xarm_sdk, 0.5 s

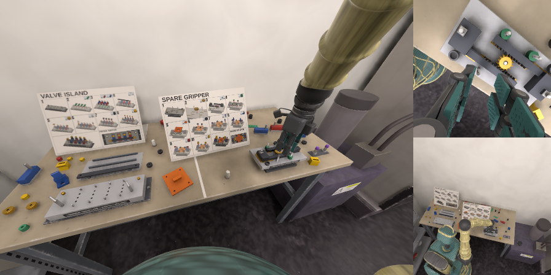R 540 -308 132, 0 -1 -100, 57 -82 1, 30. Base. Camera 135 0 502, 78 1 -63, 1 -100 0
arm.set_servo_cartesian([540.1, -308.3, 131.7, 179.6, 0.2, 34.5])
arm.set_gripper_position(226)
base.move(0.0, 0.0, 0.0)

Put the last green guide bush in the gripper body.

arm.set_servo_cartesian([544.7, -192.4, 123.9, 179.7, 0.1, 74.5])
